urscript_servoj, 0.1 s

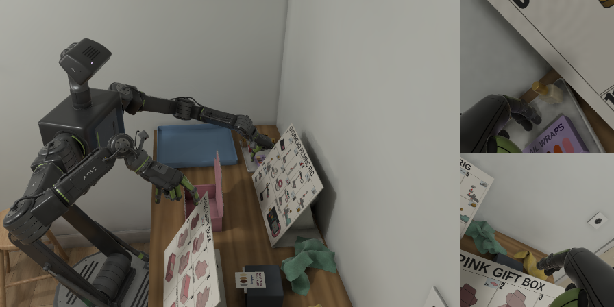R joints 104 75 -72 124 73 -81 49, 452 -298 332, 21 0 -98, 98 0 21, 96, tips 15 -12 123, 23 106 124, 6 106 125, -10 40 66, -21 39 60. L joints 55 44 -52 72 29 -74 46, 612 410 32, -8 16 -98, -90 -44 0, 73, tips 15 -3 124, 23 -91 126, 6 -90 125, -10 -40 66, -22 -39 60. Torso joints 373. Base. Camera 784 -1213 1142, -16 81 -56, 98 21 3
servoj([1.8123, 1.3037, -1.2613, 2.1673, 1.2793, -1.4202, 0.8578]) # right
rq_move(0) # right
set_thumb([0.015, -0.012, 0.123]) # right
set_index([0.023, 0.106, 0.124]) # right
set_middle([0.006, 0.106, 0.125]) # right
set_ring([-0.010, 0.040, 0.066]) # right
set_little([-0.021, 0.039, 0.060]) # right
servoj([0.9584, 0.7600, -0.9089, 1.2565, 0.5138, -1.2911, 0.8049]) # left
rq_move(62) # left
set_thumb([0.015, -0.003, 0.124]) # left
set_index([0.023, -0.091, 0.126]) # left
set_middle([0.006, -0.090, 0.125]) # left
set_ring([-0.010, -0.040, 0.066]) # left
set_little([-0.022, -0.039, 0.060]) # left
set_torso([0.373])
set_base([0.000, 0.000, 0.0000])

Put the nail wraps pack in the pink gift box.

set_middle([0.005, 0.106, 0.125]) # right
servoj([0.9442, 0.7530, -0.9111, 1.2473, 0.5020, -1.2725, 0.8147]) # left
rq_move(64) # left
set_thumb([0.015, -0.004, 0.124]) # left
set_index([0.024, -0.091, 0.125]) # left
set_base([0.000, 0.000, -0.0002])
